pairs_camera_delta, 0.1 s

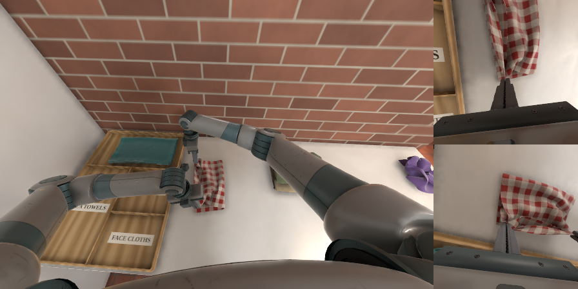R -113 86 844, 2 73 68, 12 68 -73, 2. L -89 269 693, 18 60 78, 98 -19 -9, 2. Base. Head -7 51. Camera 1577, 0 -63 -78

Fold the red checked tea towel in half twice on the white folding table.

R: position x=+0 y=+0 z=+3 rotation rx=+0.7 ry=+0.7 rz=+0.9 grip=-2 | L: position x=+0 y=+4 z=+1 rotation rx=-0.6 ry=+0.0 rz=+0.0 grip=-2 | base forward=+0 left=+0 turn_left=+0.0
